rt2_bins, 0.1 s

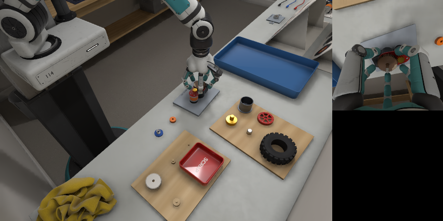R 506 347 75, 0 0 -100, -95 -31 0, 66, tips 0 -41 147, 39 -13 147, 24 33 147, -24 33 147, -39 -13 147. Camera 849 -212 680, -46 46 -76, 78 62 -9

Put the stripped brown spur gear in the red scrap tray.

0 128 128 127 128 128 128 163 128 130 128 126 128 128 127 126 128 129 126 128 130 129 128
